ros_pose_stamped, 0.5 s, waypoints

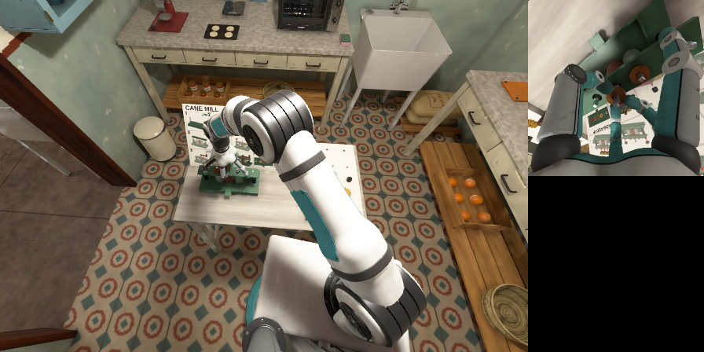R 470 458 108, 0 0 -100, 99 13 0, 24, tips 0 -20 132, 89 -29 145, 12 17 132, -12 16 132, -89 -29 145. Base. Camera 8 204 926, 49 10 -87, 20 -98 0
pose: {position: {x: 0.4698, y: 0.4581, z: 0.1083}, orientation: {x: 0.660, y: 0.752, z: -0.002, w: 0.001}}
gripper: {position: 0.0242}
thumb: {thumb_x: 0.0000, thumb_y: -0.0205, thumb_z: 0.1321}
index: {index_x: 0.0888, index_y: -0.0286, index_z: 0.1449}
middle: {middle_x: 0.0120, middle_y: 0.0165, middle_z: 0.1322}
ring: {ring_x: -0.0117, ring_y: 0.0155, ring_z: 0.1320}
little: {little_x: -0.0887, little_y: -0.0291, little_z: 0.1455}
base: {forward: 0.0000, left: 0.0000, turn_left: 0.000}

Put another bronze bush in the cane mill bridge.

pose: {position: {x: 0.4694, y: 0.4579, z: 0.0882}, orientation: {x: 0.660, y: 0.752, z: 0.000, w: 0.001}}
gripper: {position: 0.0093}
thumb: {thumb_x: 0.0000, thumb_y: -0.0152, thumb_z: 0.1287}
index: {index_x: 0.0895, index_y: -0.0285, index_z: 0.1451}
middle: {middle_x: 0.0086, middle_y: 0.0103, middle_z: 0.1283}
ring: {ring_x: -0.0093, ring_y: 0.0124, ring_z: 0.1295}
little: {little_x: -0.0886, little_y: -0.0291, little_z: 0.1456}
base: {forward: -0.0001, left: 0.0001, turn_left: 0.000}
